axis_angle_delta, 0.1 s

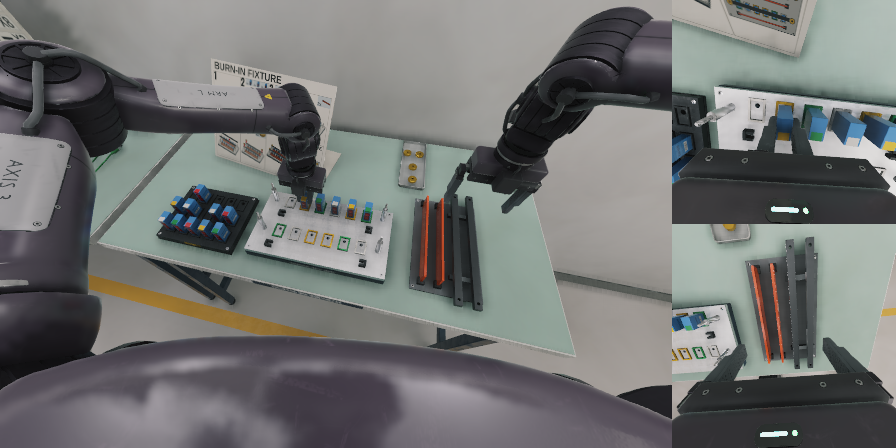R 464 -276 201, 0 1 -100, -17 -99 -1, 110. L 547 121 75, 9 6 -99, -14 -99 -7, 19. Base. Camera 128 3 604, 54 4 -84, 7 -100 0

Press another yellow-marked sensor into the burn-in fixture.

right position: -0.1 0.0 0.0; rotation: -0.97 -0.23 0.01 0.1
left position: -0.3 0.3 -0.4; rotation: 0.99 -0.15 0.00 2.1; gripper: 0.0
base: 0.0 0.0 0.0
